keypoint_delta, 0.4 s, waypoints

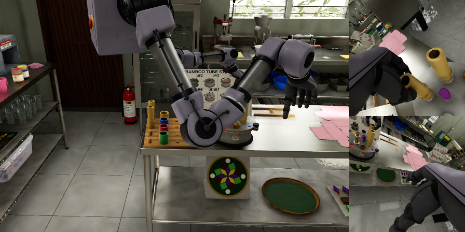R 375 392 888, 0 100 0, 60 0 80, 96, tips 15 -12 123, 26 105 124, 5 106 125, -16 106 122, -40 102 103. L 357 578 1487, 0 100 -1, -98 1 20, 30, tips 15 -24 125, 23 -70 125, 5 -69 125, -12 -43 56, -28 -40 51. Base. Camera 806, 0 43 90, 100 0 0

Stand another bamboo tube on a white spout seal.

R500500500t500500500i500500500r500500500 L500500500495500501505500499t500504500i500496500m500496500r500501500l500500500
